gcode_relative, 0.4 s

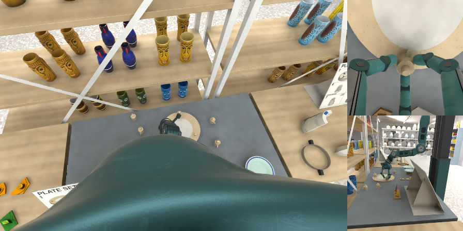R 407 -34 47, 0 -1 -100, -99 -16 0, 33, tips 0 -25 152, 21 12 151, -22 13 152. Base. Camera 92 -11 934, 44 -8 -89, -17 -99 0

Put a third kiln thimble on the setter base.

G91 G1 X8.7 Y15.9 Z38.7 A0.1 B0.4 C9.7 S51.4
M100 (thumb) 0.0 -5.3 1.0
M100 (index) 3.9 2.2 0.3
M100 (middle) -3.4 2.2 0.3
